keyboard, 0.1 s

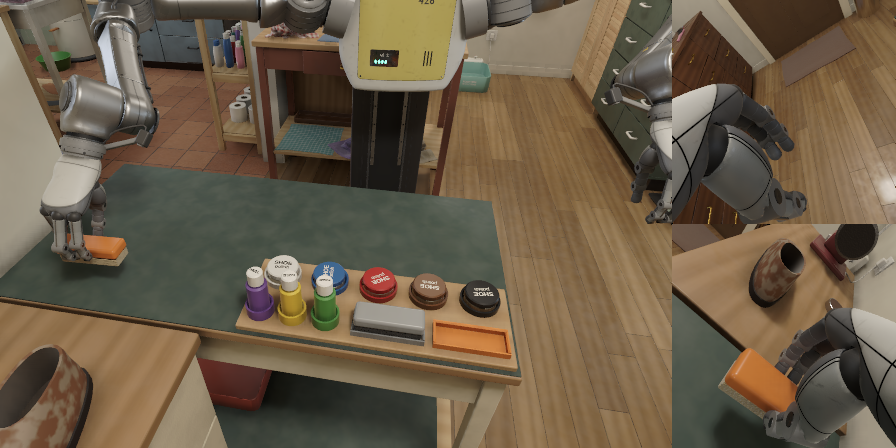R -420 490 554, -13 99 -1, -12 -2 -99, 35, tips 15 26 134, 25 77 135, 6 77 135, -11 47 60. L 552 454 615, 0 100 0, -6 0 100, 42, tips 14 -21 135, 25 -80 135, 7 -80 135, -12 -81 131. Base. Camera 1376, 0 63 78, 100 0 0

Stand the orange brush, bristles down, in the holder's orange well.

R> d21 r2 w4 x15
